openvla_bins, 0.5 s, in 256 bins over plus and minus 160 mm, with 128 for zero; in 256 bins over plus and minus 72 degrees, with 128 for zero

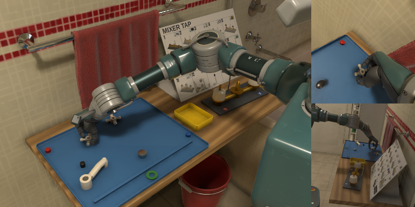R -225 114 1016, -1 82 57, -76 -38 53, 25, tips 15 19 125, 15 74 126, 6 43 74, -10 40 66, -21 39 59. Base. Camera 698, 1 -82 -57

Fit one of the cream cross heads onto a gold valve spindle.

128 128 129 128 128 128 43 128 131 127 128 122 128 128 129 128 128 127 129 128 128 128 128 128 128
